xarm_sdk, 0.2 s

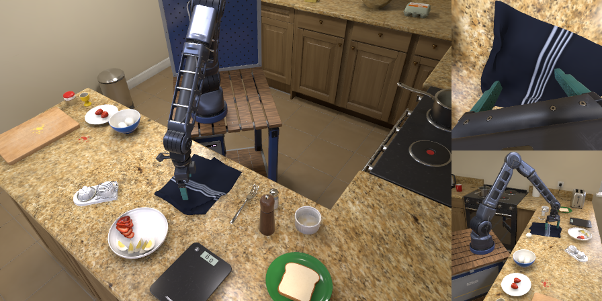R 759 -195 953, 0 -1 -100, -99 12 0, 110. Camera 1718 -61 1965, -75 2 -67, 10 99 -8
arm.set_servo_cartesian([759.0, -195.4, 952.7, -179.8, -0.3, -97.1])
arm.set_gripper_position(850)

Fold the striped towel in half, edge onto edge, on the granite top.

arm.set_servo_cartesian([742.0, -186.1, 952.4, -179.8, -0.3, -109.1])
